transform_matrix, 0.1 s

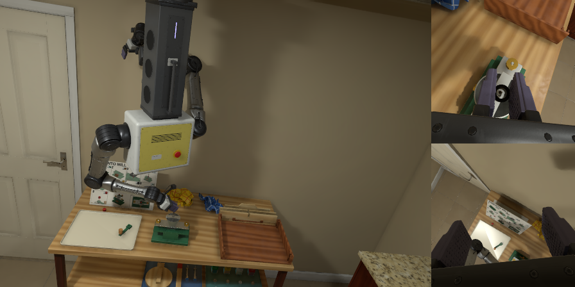R 450 -10 997, 58 5 -81, 14 -99 4, 94. L -28 -123 229, -17 -77 -61, -98 22 0, 20. Base. Camera -1230 585 1315, 72 -56 -42, -55 -82 16
right matrix: 0.803 0.137 0.580 0.450 0.136 -0.990 0.046 -0.010 0.580 0.042 -0.814 0.997; gripper: 0.094
left matrix: -0.136 -0.976 -0.172 -0.028 -0.593 0.219 -0.775 -0.123 0.794 -0.004 -0.609 0.229; gripper: 0.020
base: 0.000 0.000 0.000

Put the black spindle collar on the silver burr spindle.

right matrix: 0.803 0.137 0.580 0.450 0.136 -0.990 0.045 -0.010 0.580 0.042 -0.814 0.997
left matrix: -0.139 -0.975 -0.175 -0.028 -0.593 0.223 -0.774 -0.124 0.793 -0.004 -0.609 0.227; gripper: 0.000
